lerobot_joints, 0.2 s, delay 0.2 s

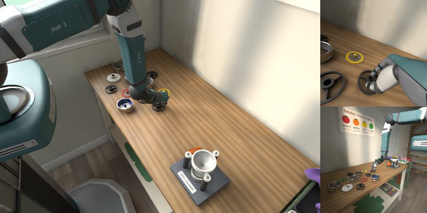R joints -17 73 106 -39 30, 549 176 27, 4 32 -95, 99 -12 0, 9, tips 15 30 124, 16 64 125, 6 44 71. Torso joints 823. Camera 259 -436 718, 30 62 -72, 90 -43 0
{"j1.pos": -16.5, "j2.pos": 72.6, "j3.pos": 105.7, "j4.pos": -39.3, "j5.pos": 29.7, "grip.pos": 9, "thumb_x.pos": 14.9, "thumb_y.pos": 29.8, "thumb_z.pos": 124.0, "index_x.pos": 15.6, "index_y.pos": 63.8, "index_z.pos": 125.4, "middle_x.pos": 6.1, "middle_y.pos": 43.5, "middle_z.pos": 71.0, "t1.pos": 823.4}

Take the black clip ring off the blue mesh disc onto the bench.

{"j1.pos": -18.4, "j2.pos": 66.2, "j3.pos": 113.2, "j4.pos": -40.5, "j5.pos": 29.9, "grip.pos": 11, "thumb_x.pos": 15.6, "thumb_y.pos": 28.3, "thumb_z.pos": 124.0, "index_x.pos": 15.5, "index_y.pos": 65.3, "index_z.pos": 125.5, "middle_x.pos": 6.2, "middle_y.pos": 43.0, "middle_z.pos": 73.0, "t1.pos": 823.3}
